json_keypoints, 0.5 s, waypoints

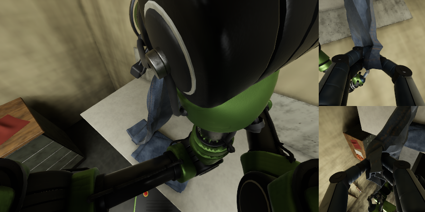R 647 -229 696, 1 72 -69, -46 -61 -64, 0, tips 0 -7 145, 12 5 148, -12 5 147. L 396 -34 698, 81 -19 -55, 47 76 44, 0, tips 0 5 145, 12 -7 147, -12 -7 148. Base. Head 0 49. Camera 108 -9 804, 66 1 -75, 0 -100 -1
{"right": {"points": [646.3, -315.3, 778.9, 651.8, -222.5, 702.4, 642.5, -234.7, 689.5], "thumb": [0.0, -7.3, 144.9], "index": [11.5, 5.0, 147.8], "middle": [-11.5, 4.8, 146.6]}, "left": {"points": [298.6, -11.1, 764.3, 401.0, -26.1, 702.7, 391.5, -41.4, 693.9], "thumb": [0.0, 4.6, 145.1], "index": [11.5, -6.7, 147.5], "middle": [-11.5, -6.9, 147.7]}, "base": [0.0, 0.0, 0.000], "head": [0.001, 0.851]}

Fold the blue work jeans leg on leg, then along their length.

{"right": {"points": [650.1, -309.7, 778.0, 656.7, -216.9, 701.6, 647.6, -229.1, 688.6], "thumb": [0.0, 18.4, 129.6], "index": [11.5, -18.0, 135.0], "middle": [-11.5, -14.7, 135.7]}, "left": {"points": [302.5, -5.7, 762.6, 405.6, -20.0, 701.9, 396.3, -35.4, 693.1], "thumb": [0.0, -21.2, 129.3], "index": [11.5, 16.3, 135.5], "middle": [-11.5, 15.7, 135.6]}, "base": [-4.3, -5.5, 0.001], "head": [0.001, 0.849]}
